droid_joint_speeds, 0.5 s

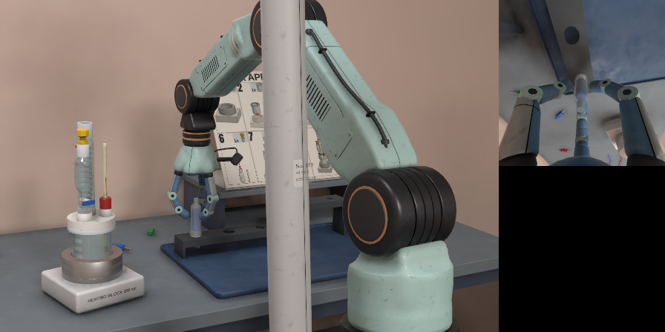R joints -5 37 78 -1 59 -134, 577 49 979, 0 0 -100, -75 66 0, 30, tips 0 -25 146, 19 11 145, -19 11 145. Torso joints 289. Base. Camera -776 640 1403, 86 -46 -21, -46 -89 3

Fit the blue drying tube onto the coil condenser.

[0.00, 0.01, 0.00, 0.00, -0.01, 0.00, 0.85, 0.000, 0.006, 0.002, -0.001, 0.001, 0.003, -0.001, 0.000, 0.003, 0.000, 0.000, 0.000, 0.000]
